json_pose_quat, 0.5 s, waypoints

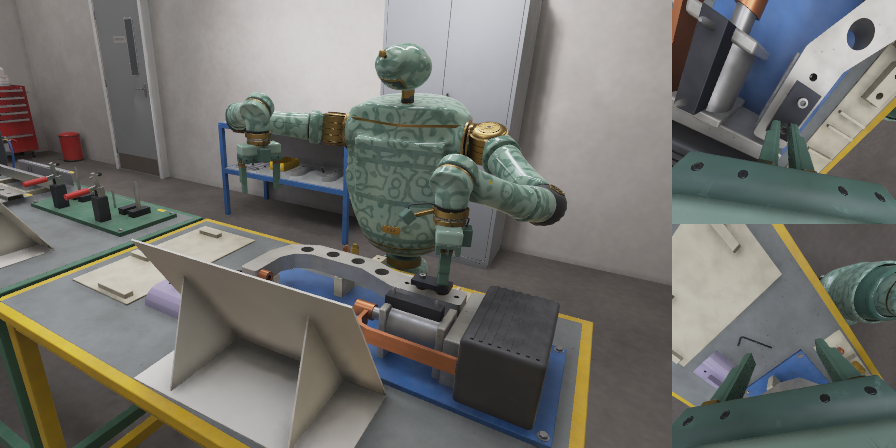R 418 -302 207, 0 0 -100, -87 50 0, 84. L 553 257 130, -1 0 -100, -96 -27 1, 12. Base. Camera 1356 419 545, -83 -43 -36, -46 89 2
{"right": {"position": [0.418, -0.302, 0.207], "rotation": [0.001, -0.500, 0.866, 0.000], "gripper": 0.084}, "left": {"position": [0.553, 0.257, 0.130], "rotation": [0.001, 0.796, -0.605, -0.003], "gripper": 0.012}, "base": [0.000, 0.000, 0.000]}

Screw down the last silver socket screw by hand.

{"right": {"position": [0.418, -0.301, 0.206]}, "left": {"position": [0.554, 0.257, 0.130], "rotation": [-0.002, 0.893, -0.451, -0.001], "gripper": 0.027}}
